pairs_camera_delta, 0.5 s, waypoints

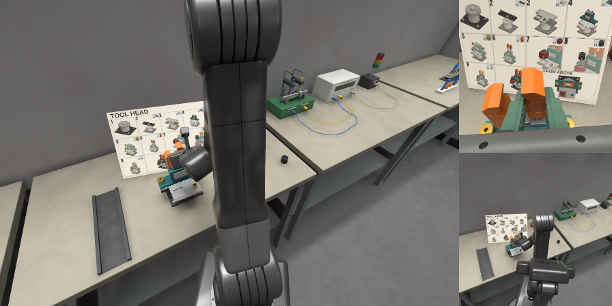R -179 -2 760, -41 -15 90, 88 -32 35, 21. Base. Camera 736, 0 -73 -68

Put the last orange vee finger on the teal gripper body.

position x=-1 y=+6 z=+5 rotation rx=+0.0 ry=+0.0 rz=+0.6 grip=-21 | base forward=+0 left=+0 turn_left=+0.0
